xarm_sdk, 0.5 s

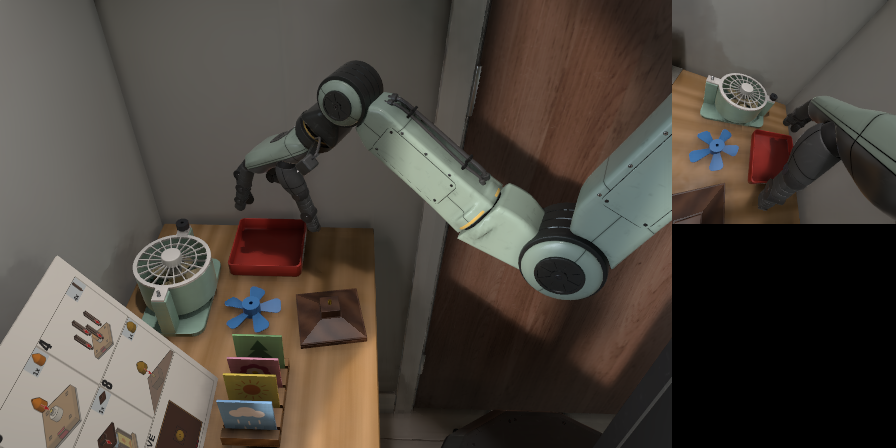R 592 -230 902, 0 0 -100, 90 -44 0, 115, tips 19 -13 147, 31 125 149, 8 124 150, -13 48 80. Base. Camera 468 411 1426, 3 -76 -65, -100 -4 0
arm.set_servo_cartesian([591.6, -229.7, 902.2, 180.0, -0.1, 63.9])
arm.set_gripper_position(850)
arm.move_thumb(19.2, -12.8, 147.5)
arm.move_index(30.6, 125.5, 149.1)
arm.move_middle(8.1, 124.3, 150.2)
arm.move_ring(-13.2, 48.4, 80.0)
base.move(0.0, 0.0, 0.0)

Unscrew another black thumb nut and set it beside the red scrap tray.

arm.set_servo_cartesian([602.6, -230.7, 903.2, 180.0, -0.1, 60.4])
arm.set_gripper_position(657)
arm.move_thumb(19.4, 4.7, 148.6)
arm.move_index(30.6, 109.7, 150.3)
arm.move_middle(8.0, 110.4, 149.7)
arm.move_ring(-13.2, 48.4, 80.1)
